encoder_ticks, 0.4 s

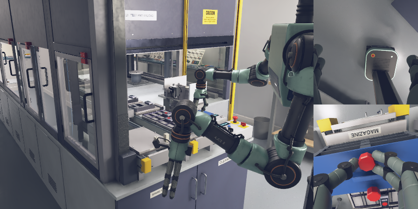R joints 7 54 78 54 -90 -56, 433 -580 285, 0 0 -100, 70 71 0, 18, tips 0 -18 145, 12 18 147, -12 16 146. L joints 2 -2 120 -3 -114 89, 428 230 310, 13 1 -99, 2 -100 0, 126, tips 0 75 145, 12 -74 147, -12 -74 147. Torso joints 931. Base. Camera 278 989 798, 25 -92 -29, -97 -26 0
2131,2667,2930,2658,1026,1414,18,0,-18,145,12,18,147,-12,16,146,2072,2022,3412,2016,746,3066,126,0,75,145,12,-74,147,-12,-74,147,931,0,0,2048

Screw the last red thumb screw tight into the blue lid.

2129,2669,2934,2661,1023,1983,3,0,-3,139,12,4,142,-12,6,143,2072,2022,3412,2016,746,3066,126,0,75,145,12,-74,147,-12,-74,147,931,0,0,2048
